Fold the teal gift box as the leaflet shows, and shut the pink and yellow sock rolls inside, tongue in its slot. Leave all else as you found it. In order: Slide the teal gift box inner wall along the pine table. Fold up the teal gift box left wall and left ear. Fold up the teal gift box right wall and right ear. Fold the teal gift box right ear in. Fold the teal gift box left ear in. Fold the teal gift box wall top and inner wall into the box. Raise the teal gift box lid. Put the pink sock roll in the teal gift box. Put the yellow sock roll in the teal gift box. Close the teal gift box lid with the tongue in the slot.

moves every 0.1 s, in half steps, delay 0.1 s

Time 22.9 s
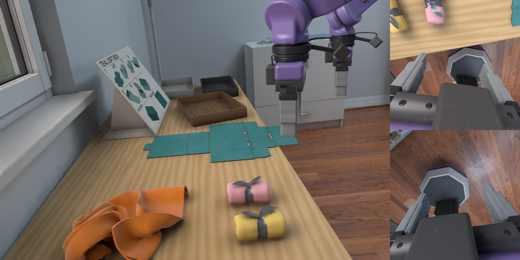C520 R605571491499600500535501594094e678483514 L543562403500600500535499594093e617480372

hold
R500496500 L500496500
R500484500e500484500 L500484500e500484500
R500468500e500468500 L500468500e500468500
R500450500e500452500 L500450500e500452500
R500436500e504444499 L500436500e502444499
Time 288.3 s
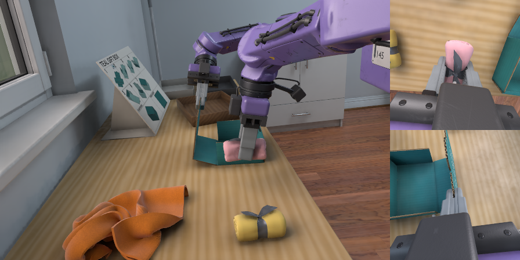C520 R497568475481569430402480507002e583526550 L519575409479598502507500600031e558503331

L505482582
L506492586
L506498588
L505500590
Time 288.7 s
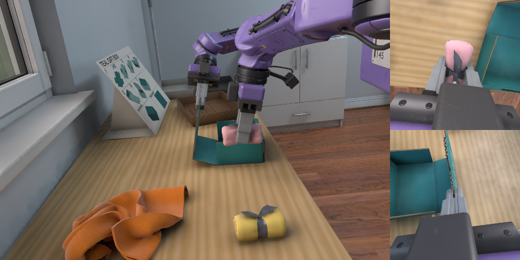C520 R497568475481569430402480507002e583526550 L519573422479598502507500600031e553502343

L505500590
L505498590e481510578
L506498588
L508498587
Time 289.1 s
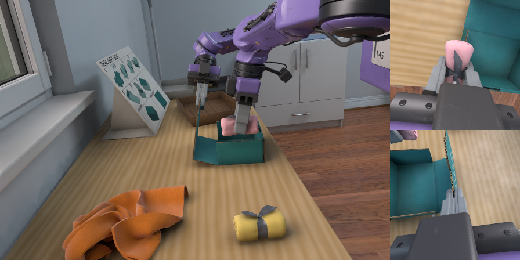C520 R497568475481569430402480507002e583526550 L520573435479598502507500600031e551502353

L508496587500502500500
L507496590
L505496588
L503498584
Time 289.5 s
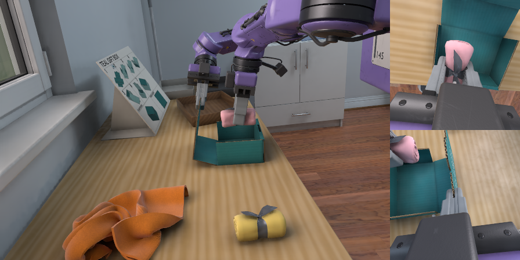C520 R497568475481569430402480507002e583526550 L521573451480598501508500600031e549503370

L502506572
L503516562
L501534548
L502550535
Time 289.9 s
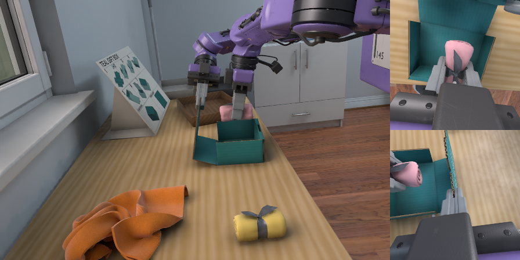C520 R497568475481569430402480507002e583526550 L521575462480598501508500600031e550506380

L500570521
L501580510
L501582502
L502574499
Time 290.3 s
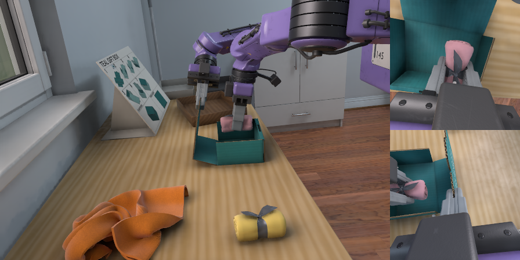C520 R497568475481569430402480507002e583526550 L521585465480598502508500600031e550510384

L502558499
L502542499
L500524500
hold
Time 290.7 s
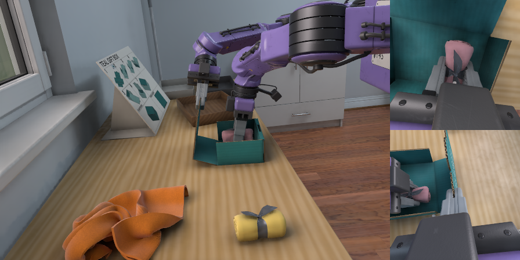C520 R497568475481569430402480507002e583526550 L521594465480598502508500600031e550516385

hold
hold
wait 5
L499500498500500500521
hold
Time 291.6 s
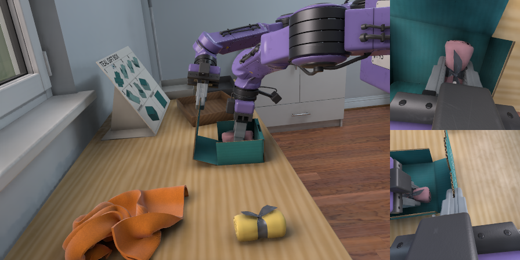C520 R497568475481569430402480507002e583526550 L521595465479598502508500600031e550517385

hold
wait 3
L500488500
L501474502
L499452502
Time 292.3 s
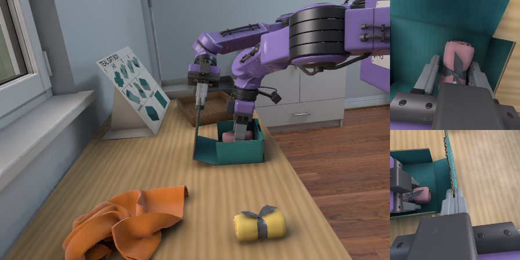C520 R497568475481569430402480507002e583526550 L521595464479598502508500600052e550516385

L499434504
L500418500
L500410494500500500519
L498420478500498500500e498460471
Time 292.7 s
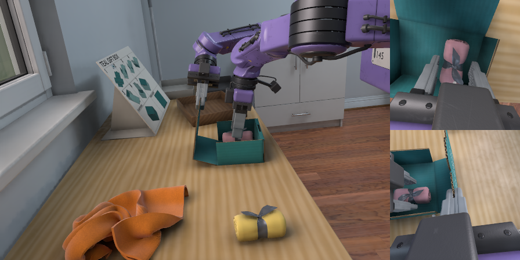C520 R497568475481569430402480507002e583526550 L521586465479598502508500600052e550512384

L495436462
L493460438500496500500
L493478419500496500500
L495490402500494500500
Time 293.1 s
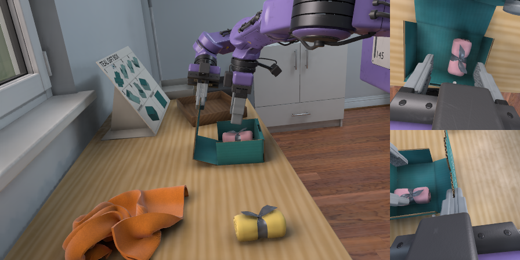C520 R497568475481569430402480507002e583526550 L520574458479598502507499600071e549505375

L494496393500494500500
L492498392499494498500
L492500394499494498500
L493502396499494498500
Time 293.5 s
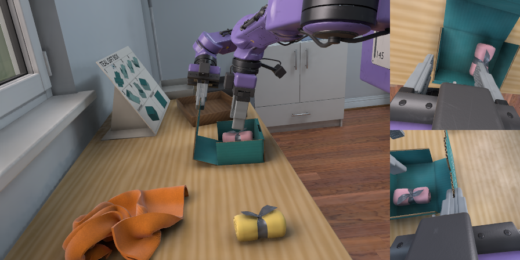C520 R497568475481569430402480507002e583526550 L519573442479598502504499600071e549503359

L494502398498492499500
L495504397
L497506397498494501500e526504409
L501510394500494500500
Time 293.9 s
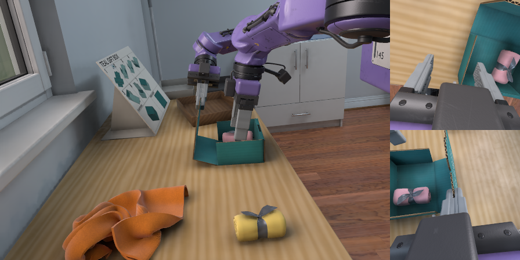C520 R497568475481569430402480507002e583526550 L518574425479598501500499600071e553502344

L502510391500494500500
L503510393499492498500
L503508395
L503506395498494499500
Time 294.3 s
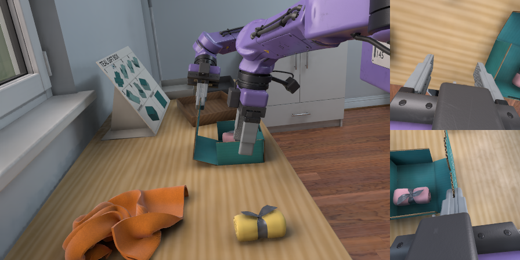C520 R497568475481569430402480507002e583526550 L519575410479598501497499600071e557503333

L501504394498494501500
L498504392500494500500
L496506393500494500500
L497510397499494498500
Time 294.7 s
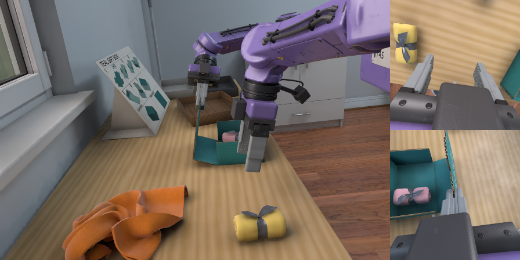C520 R497568475481569430402480507002e583526550 L519576393479598500494499600071e566503320

L500512400498494499500
L500518406498494501500e558524448
L500526415498494501500
L500544434
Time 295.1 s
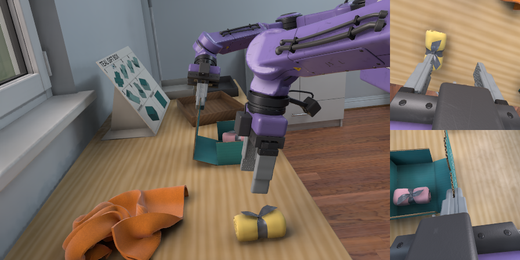C520 R497568475481569430402480507002e583526550 L519577377479598499491499600071e576506310

L499560454
L499574475500498500500
L499576490
L501566498
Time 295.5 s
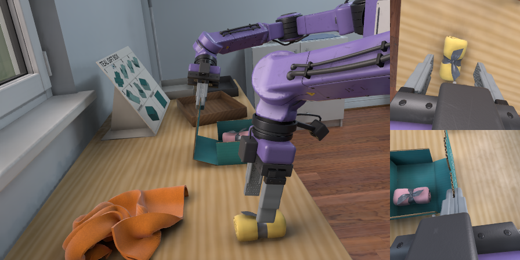C520 R497568475481569430402480507002e583526550 L519587368479598498489499599071e581511306

L502550499
L502530499500500500500
hold
hold
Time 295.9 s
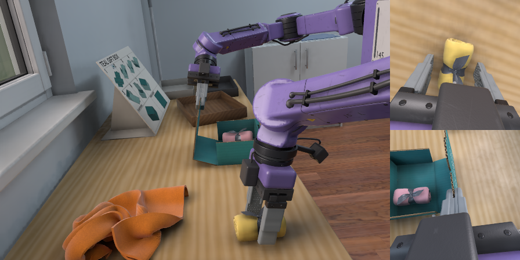C520 R497568475481569430402480507002e583526550 L519595368479598498489499599071e579513307

L500500500500500500460
L500500500500500500460
L500500500500500500460
hold
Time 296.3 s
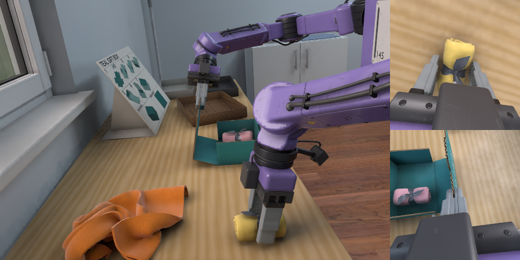C520 R497568475481569430402480507002e583526550 L519596368479598498489499599031e579513307

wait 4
L500490500
L500478500
L501462502
L499448504
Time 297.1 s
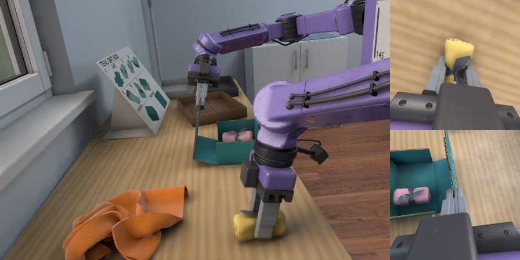C520 R497568475481569430402480507002e583526550 L519594368479598498489499599031e580512306

L502436514500502500500
L503430526500504500500
L508432541
L508438556500506500500e475480522
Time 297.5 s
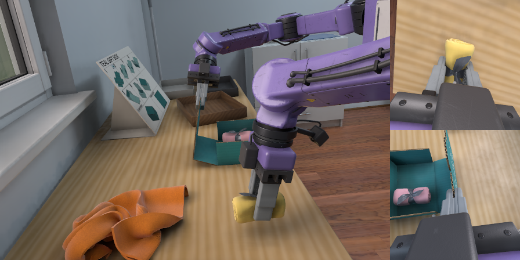C520 R497568475481569430402480507002e583526550 L519584370479598499490499599031e580508307

L507446569500506500500
L505454576500508500500
L502466580500508500500
L501476585
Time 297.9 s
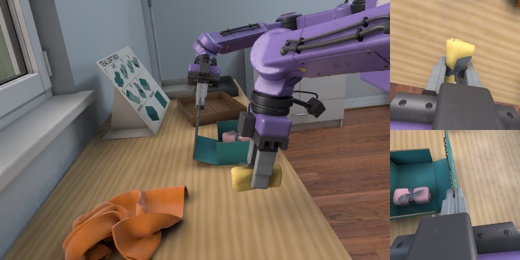C520 R497568475481569430402480507002e583526550 L520576379479598499493499600031e576506310

L500488587500506500500
L501494591500506500500
L499496592500506500500
L501494591500506500500
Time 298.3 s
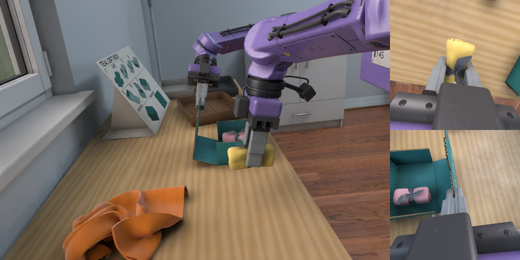C520 R497568475481569430402480507002e583526550 L520573393479598500496500600031e567502319

L501494591500506500500
L505496590502506499500
L506500592502506499500e460506572
L504500593
